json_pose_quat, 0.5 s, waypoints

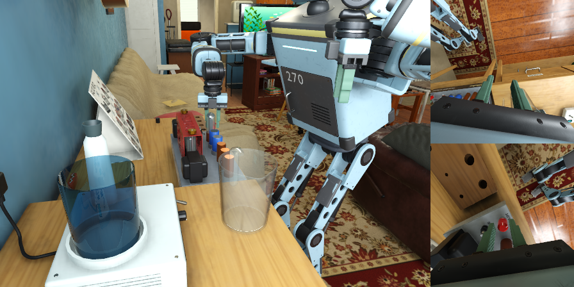R 395 -168 97, 0 0 -100, -89 45 0, 30. L 331 362 333, 0 0 -100, 57 82 0, 38. Base. Camera 869 819 496, -41 -82 -40, -90 44 1
{"right": {"position": [0.395, -0.168, 0.097], "rotation": [0.000, -0.523, 0.852, 0.001], "gripper": 0.030}, "left": {"position": [0.331, 0.362, 0.333], "rotation": [0.001, -0.300, -0.954, -0.002], "gripper": 0.038}, "base": [0.000, 0.000, 0.000]}

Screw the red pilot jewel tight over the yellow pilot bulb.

{"right": {"position": [0.394, -0.167, 0.097], "rotation": [0.000, -0.522, 0.853, 0.001], "gripper": 0.015}, "left": {"rotation": [0.002, -0.299, -0.954, -0.002]}}
